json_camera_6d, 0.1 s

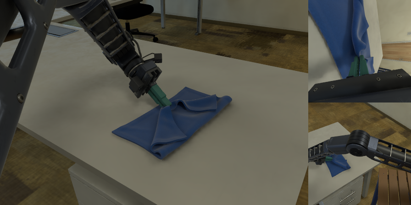R 33 6 752, 63 75 -20, 37 -51 -77, 4. Camera 441, -4 -85 -53
{"arm": {"position": [0.033, 0.006, 0.752], "rotation": [0.686, -0.411, 0.600, 0.370, -0.513, -0.775], "gripper": 0.004}}

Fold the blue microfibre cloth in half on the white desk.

{"arm": {"position": [0.026, 0.007, 0.761], "rotation": [0.686, -0.410, 0.600, 0.434, -0.431, -0.791], "gripper": 0.000}}
